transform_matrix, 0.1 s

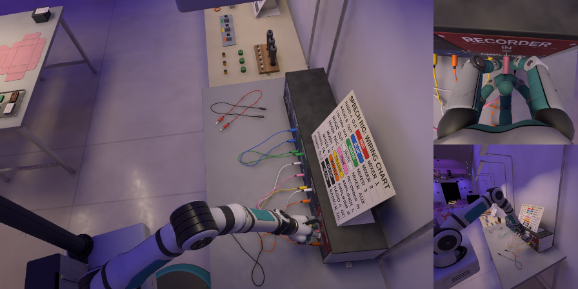R 756 83 981, 57 -6 -82, -73 -51 -46, 21, tips 0 -24 147, 23 -8 147, 2 9 142, 12 -17 93, -9 1 142. Base. Camera 460 -197 2225, 2 54 -84, 96 -24 -13
matrix: 0.386 -0.727 0.567 0.756 -0.861 -0.505 -0.062 0.083 0.332 -0.464 -0.821 0.981; gripper: 0.021; thumb: 0.000 -0.024 0.147; index: 0.023 -0.008 0.147; middle: 0.002 0.009 0.142; ring: 0.012 -0.017 0.093; little: -0.009 0.001 0.142
base: 0.000 0.000 0.000

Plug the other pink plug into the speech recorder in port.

matrix: 0.386 -0.727 0.569 0.761 -0.860 -0.506 -0.063 0.083 0.333 -0.465 -0.820 0.981; gripper: 0.006; thumb: 0.000 -0.025 0.147; middle: -0.004 0.002 0.136; little: -0.001 0.005 0.136
